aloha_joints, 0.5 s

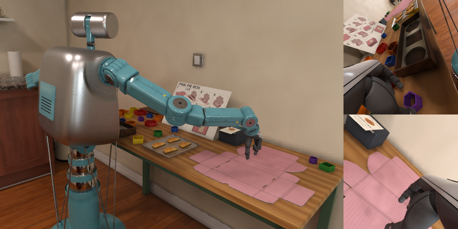R joints 38 61 -9 47 79 -58 -39, 498 -654 67, 0 0 -100, 100 0 0, 32, tips 15 14 125, 16 79 125, 6 44 74. L joints -38 53 34 119 91 -66 -60, 287 394 47, 0 0 -100, -54 84 0, 30, tips 15 -16 124, 16 -78 126, 6 -44 75. Torso joints 286. Base. Camera -552 -1222 562, 66 69 -28, 73 -68 4
[-0.662, 0.918, 0.600, 2.078, 1.590, -1.155, -1.049, 0.31, 0.015, -0.016, 0.124, 0.016, -0.078, 0.126, 0.006, -0.044, 0.075, 0.658, 1.057, -0.165, 0.820, 1.373, -1.013, -0.683, 0.33, 0.015, 0.014, 0.125, 0.016, 0.079, 0.125, 0.006, 0.044, 0.074, 0.286, 0.000, 0.000, 0.000]

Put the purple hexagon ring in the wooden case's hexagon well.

[-0.637, 0.910, 0.528, 2.030, 1.567, -1.120, -1.079, 0.31, 0.015, -0.016, 0.125, 0.016, -0.078, 0.126, 0.006, -0.044, 0.075, 0.658, 1.058, -0.165, 0.821, 1.373, -1.013, -0.682, 0.33, 0.015, 0.014, 0.125, 0.016, 0.079, 0.125, 0.006, 0.044, 0.074, 0.286, 0.000, 0.000, 0.000]
